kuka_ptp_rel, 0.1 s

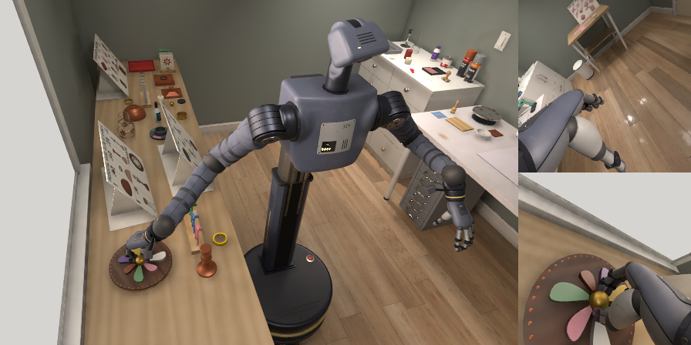R joints -36 19 48 92 0 -73 81, 73 -668 802, -3 -1 -100, -44 -90 2, 27, tips 15 24 124, 25 67 126, 6 66 125, -10 43 56, -22 42 51. L joints -27 46 19 129 40 -67 18, 387 383 971, 0 0 -100, -100 0 0, 96, tips 15 12 123, 21 -106 124, 4 -106 125, -13 -107 122, -28 -104 102. Torso joints 818. Base. Camera 895 -567 1890, -70 29 -65, 32 95 7

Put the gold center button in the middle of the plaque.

R: PTP_REL {A1 0.00, A2 -0.03, A3 -0.01, A4 -0.12, A5 -0.01, A6 0.14, A7 0.00}
R: GRIP(12.0)
R: SET_thumb({thumb_x 0.0, thumb_y 1.0, thumb_z -0.5})
R: SET_index({index_x 0.0, index_y -1.0, index_z 0.0})
L: PTP_REL {A1 0.03, A2 0.00, A3 -0.04, A4 0.05, A5 -0.05, A6 -0.05, A7 0.05}
